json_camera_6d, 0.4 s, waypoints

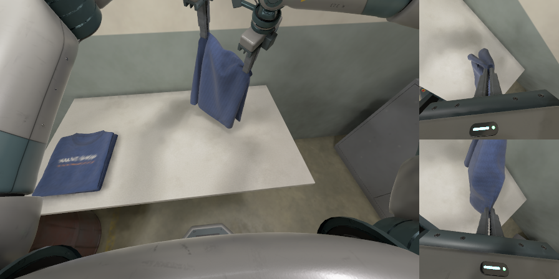R 140 -264 579, -1 24 97, 68 -71 18, 5. L -17 -396 582, 4 30 95, 52 -82 24, 5. Base. Head -5 55. Camera 1560, 0 -57 -82
{"right": {"position": [0.140, -0.264, 0.579], "rotation": [-0.737, -0.657, 0.158, 0.676, -0.714, 0.183], "gripper": 0.005}, "left": {"position": [-0.017, -0.396, 0.582], "rotation": [-0.852, -0.490, 0.184, 0.522, -0.819, 0.236], "gripper": 0.005}, "base": [0.000, 0.000, 0.000], "head": [-0.089, 0.960]}

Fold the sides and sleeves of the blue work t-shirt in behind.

{"right": {"position": [0.123, -0.254, 0.577], "rotation": [-0.791, -0.600, 0.119, 0.610, -0.762, 0.218], "gripper": 0.000}, "left": {"position": [-0.051, -0.404, 0.568], "rotation": [-0.807, -0.579, 0.115, 0.588, -0.775, 0.231], "gripper": 0.000}, "base": [0.000, 0.000, 0.000], "head": [-0.091, 0.959]}
